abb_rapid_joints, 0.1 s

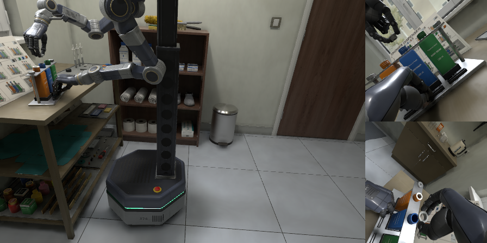R joints 17 66 -63 84 72 -76 -29, 498 43 977, 13 -2 -99, 11 99 -1, 21, tips 15 27 124, 23 64 125, 6 63 125, -10 41 62, -22 39 56. L joints 29 -28 -44 98 -86 -15 71, 438 51 790, 58 -2 -82, -82 2 -58, 0, tips 12 -48 121, 21 -48 125, 4 -53 127, -12 -47 121, -28 -49 110. Torso joints 578. Base. Camera -144 1173 1199, -5 -89 -45, -100 3 5
T_ROB_R: MoveAbsJ [16.5,65.6,-63.1,84.3,71.7,-76.2,-29.2], vmax, fine, tool0;
T_ROB_R: g_MoveTo 21.3;
T_ROB_R: Set_thumb [14.7,27.1,124.1];
T_ROB_R: Set_index [23.3,64.0,125.0];
T_ROB_R: Set_middle [6.5,62.7,124.8];
T_ROB_R: Set_ring [-9.8,41.0,61.9];
T_ROB_R: Set_little [-21.7,39.4,55.5];
T_ROB_L: MoveAbsJ [28.6,-28.0,-43.9,97.8,-86.5,-14.8,71.2], vmax, fine, tool0;
T_ROB_L: g_MoveTo 0.0;
T_ROB_L: Set_thumb [11.6,-48.5,121.4];
T_ROB_L: Set_index [21.2,-48.4,125.0];
T_ROB_L: Set_middle [3.6,-53.0,127.1];
T_ROB_L: Set_ring [-12.3,-46.7,120.7];
T_ROB_L: Set_little [-28.0,-49.3,109.5];
Set_torso [577.9];
Set_base [0.0,0.0,0.0];

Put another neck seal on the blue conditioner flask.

T_ROB_R: MoveAbsJ [16.4,66.4,-63.6,84.7,69.4,-75.9,-18.9], vmax, fine, tool0;
T_ROB_R: g_MoveTo 6.6;
T_ROB_R: Set_thumb [14.9,30.4,123.3];
T_ROB_R: Set_index [23.5,62.5,124.9];
T_ROB_R: Set_middle [6.5,61.9,124.7];
T_ROB_R: Set_ring [-9.8,41.2,61.9];
T_ROB_R: Set_little [-21.3,39.4,55.8];
T_ROB_L: MoveAbsJ [28.7,-28.1,-43.9,97.7,-85.7,-14.9,70.4], vmax, fine, tool0;
T_ROB_L: Set_thumb [15.5,-47.1,122.3];
T_ROB_L: Set_index [20.9,-43.4,123.7];
T_ROB_L: Set_middle [4.0,-46.9,124.2];
T_ROB_L: Set_ring [-12.3,-46.8,120.7];
T_ROB_L: Set_little [-28.0,-49.2,109.5];
Set_torso [576.3];
Set_base [0.0,-0.1,0.0];
